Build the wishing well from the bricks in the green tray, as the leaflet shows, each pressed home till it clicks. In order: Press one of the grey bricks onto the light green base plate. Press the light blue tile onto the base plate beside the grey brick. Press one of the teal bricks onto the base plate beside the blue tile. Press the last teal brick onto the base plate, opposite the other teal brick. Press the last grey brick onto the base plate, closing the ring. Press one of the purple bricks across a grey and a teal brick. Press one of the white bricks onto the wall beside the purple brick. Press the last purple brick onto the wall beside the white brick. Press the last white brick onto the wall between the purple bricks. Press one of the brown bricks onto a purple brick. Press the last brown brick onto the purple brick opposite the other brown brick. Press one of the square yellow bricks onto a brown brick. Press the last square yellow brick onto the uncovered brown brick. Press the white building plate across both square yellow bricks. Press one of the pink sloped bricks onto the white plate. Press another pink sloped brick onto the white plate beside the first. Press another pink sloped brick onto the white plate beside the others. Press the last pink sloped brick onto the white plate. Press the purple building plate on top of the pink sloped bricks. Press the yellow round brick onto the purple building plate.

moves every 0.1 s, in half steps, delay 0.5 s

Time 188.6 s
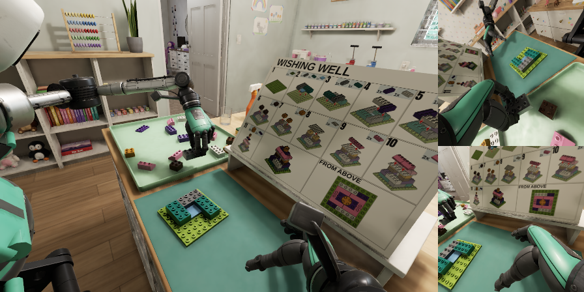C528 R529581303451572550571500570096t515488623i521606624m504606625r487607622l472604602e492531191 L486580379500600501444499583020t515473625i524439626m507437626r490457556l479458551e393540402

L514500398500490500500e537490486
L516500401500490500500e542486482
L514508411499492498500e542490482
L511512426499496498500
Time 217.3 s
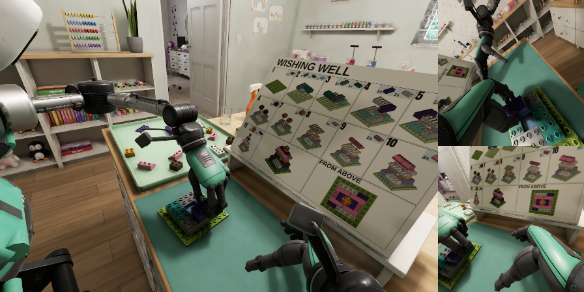C528 R529581303451572550571500570096t515488623i521606624m504606625r487607622l472604602e492531191 L497586329502600498432503573027t515476624i523433625m506434625r490457556l478459551e410542395

L498500501t500501500i500498500m500498500
L498496501t500502500i500497500m500497500
L500496500
Lt500501500
Li500499500m500498500r500502503l501502503
Li500499500r500502506l500502505
Lt500496500i500502500m500503500r500502509l500502508
Lt500495500i500504500m500505500
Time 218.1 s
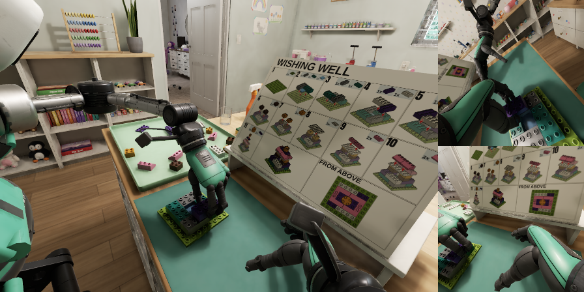C528 R529581303451572550571500570096t515488623i521606624m504606625r487607622l472604602e492531191 L497586329502600498432503573033t515478624i524430625m506430625r490457556l478459551e410542395

Lt500495500r500500504
Lt501500500i500504500m500505500
Lt501495499i500502499m500502499
Lt501484496i499507498m500507497r500500498l501500498
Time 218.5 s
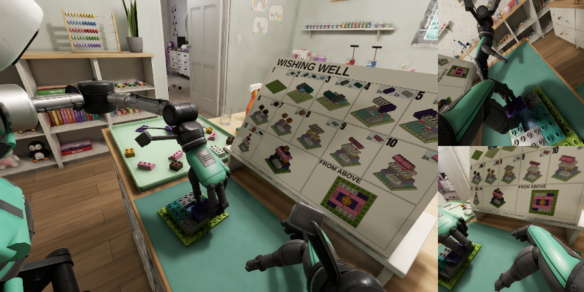C528 R529581303451572550571500570096t515488623i521606624m504606625r487607622l472604602e492531191 L497586329502600498432503573035t515479624i524429625m506428625r490460560l479461555e410542395

Lt502473492i498511497m500511495r500500497
Lt503471490i498512496m500513495l501499497
Li498513496r500500497l501500497
Lr500500497
Lm499514495l500500498
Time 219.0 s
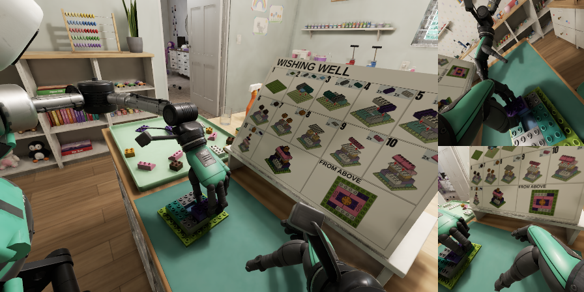C528 R529581303451572550571500570096t515488623i521606624m504606625r487607622l472604602e492531191 L497586329502600498432503573028t515476624i524433625m506433625r490460565l479461559e410542395

Lr500500497l500500498
hold
Lr500499497l500499498
hold
hold
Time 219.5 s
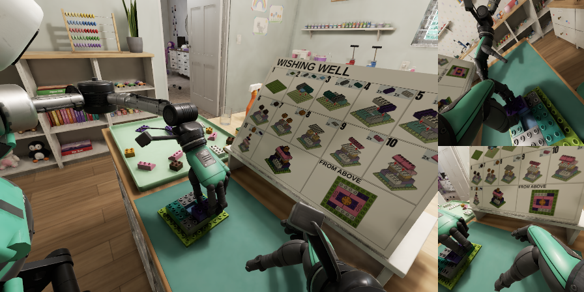C528 R529581303451572550571500570096t515488623i521606624m504606625r487607622l472604602e492531191 L497586329502600497432503573026t515474624i523433625m507433625r490460561l479461555e410542395

L500498500t501486497i500507499m500507498
L500496500t500501500i500501500m500501500r500501501l500501501
Li500499500m500499500
L499496498t500501500i499498500m500498500
Lt500501500i500497500m500497500
L498496497t500502500i500497500m500497500
hold
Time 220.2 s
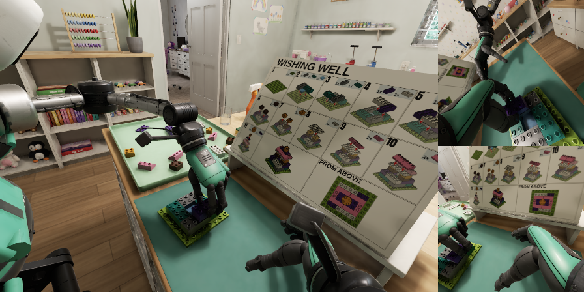C528 R529581303451572550571500570096t515488623i521606624m504606625r487607622l472604602e492531191 L497586329502600497432503573027t515474624i524433625m507433625r490459558l479460552e410542395

Li500501500
Li500501500r500500503l500500502
Li501500500r500500504l501501503
Lt500497500i500502500m500503500r500500507l500500506
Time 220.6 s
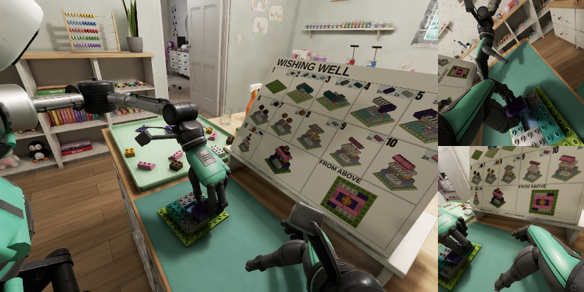C528 R529581303451572550571500570096t515488623i521606624m504606625r487607622l472604602e492531191 L497585329502600498432503573032t515477624i523430625m507430626r490460559l479461553e410541395

Lt500495500i500505500m500506500
Lt500495500
Lt500500499i500505500m500506500
Lt501493498i500502499m500503498
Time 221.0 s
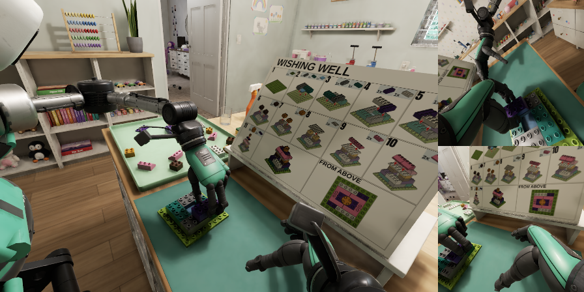C528 R529581303451572549571500570096t515488623i521606624m504606625r487607622l472604602e492531191 L497585329502600498432503573034t515478624i523430625m507429626r490460561l479461555e410541395

Lt502482496i499507498m499507497r500499498l501500498
L498498501t503471491i499511496m499511495r500500497
Lt503471491i498513496m499513495l501500497
Li498514496m499514495r500500497
Lt502472491r500500497l500500498
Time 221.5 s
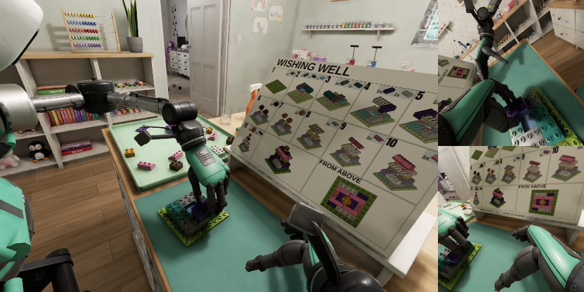C528 R529581303451572550571500570096t515488623i521606624m504606625r487607622l472604602e492531191 L497585329502600497432503573029t515477624i524434626m507434626r490460566l478461560e410541395

Lr500500497l500500498
Lr500500497l500500498
hold
Lt503472490r500499497l500499498
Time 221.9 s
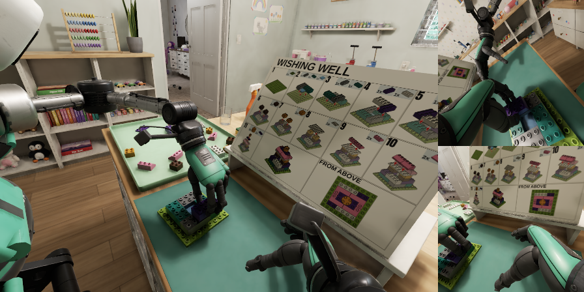C528 R529581303451572549571500570096t515488623i521606624m504606625r487607622l472604602e492531191 L496585329502600498432503573026t515474624i523433625m506434625r490460563l479461557e410541395

hold
hold
Lm500514494r499499498l500499498
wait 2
L500500500t502472490r500498499l500499499
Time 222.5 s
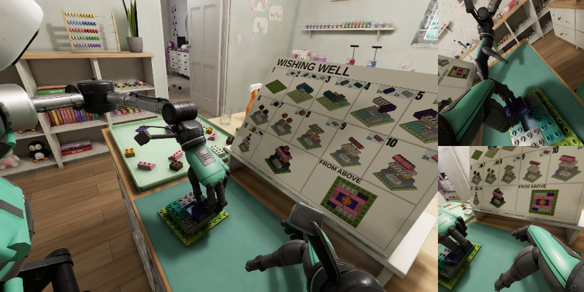C528 R529581303451572550571500570096t515488623i521606624m504606625r487607622l472604602e492531191 L496585329502600497432503573026t515474624i523433625m505434625r491459558l479460553e410541395

L500506500
L500510500
L499514498
L500520500
L498522501
L498522501
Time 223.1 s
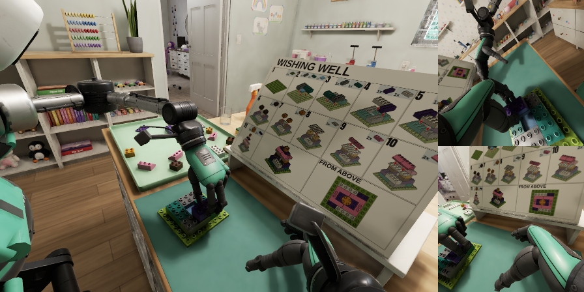C528 R529581303451572550571500570096t515488623i521606624m504606625r487607622l472604602e492531191 L497585329502600497432503573026t515474624i523433625m506434625r490457556l478458551e410541395

L498524501
L500524500
L498524501
hold
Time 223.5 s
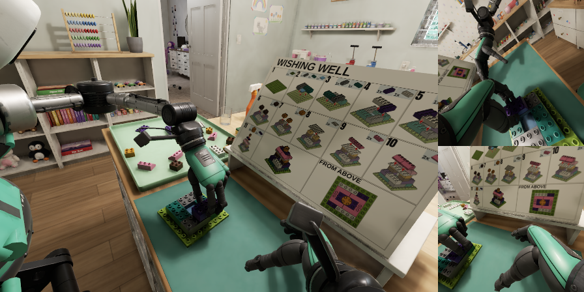C528 R528581303451572550571500570096t515488623i521606624m504606625r487607622l472604602e492531191 L497585329503600497432504573025t515474624i523434625m506434625r490457556l478458551e410542395

hold
L500526500
L500528500498502504500
L500530500
L500530500
L500530500
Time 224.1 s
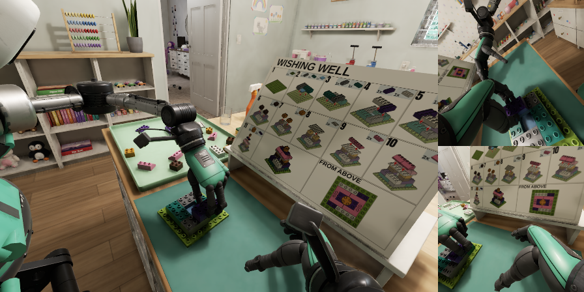C528 R528581303451572550571500570096t515488623i521606624m504606625r487607622l472604602e492531191 L497586329503600497432504573025t515475624i523434625m506434624r490457556l478458551e410542395

L500532500
hold
L498532501
L498534501
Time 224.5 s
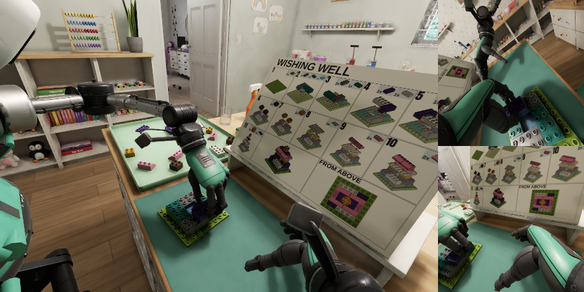C528 R528581303451572550571500570096t515488623i521606624m504606625r487607622l472604602e492531191 L497586329503600496432504573025t515475624i523434625m506434624r490457556l478458551e410543394

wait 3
L501510502
L500514500
L500512500
L498506501
hold
hold
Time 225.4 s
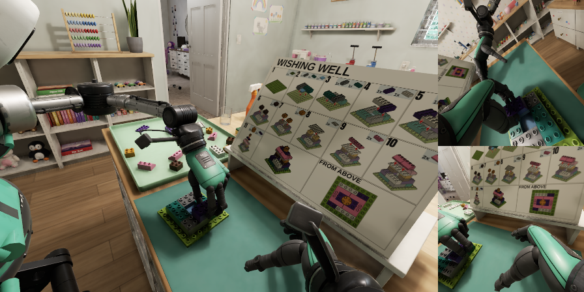C528 R528581303451572550571500570096t515488623i521606624m504606625r487607622l472604602e492531191 L497586329503600497432504573025t515475624i523434625m506435624r490457556l478458551e410543394

hold
L500506500t501485497i499507498m500507498
L500504500t500501500i500501500m500501500
L498502501i500499500m500499500
L498502501t500501500i500498500m500498500
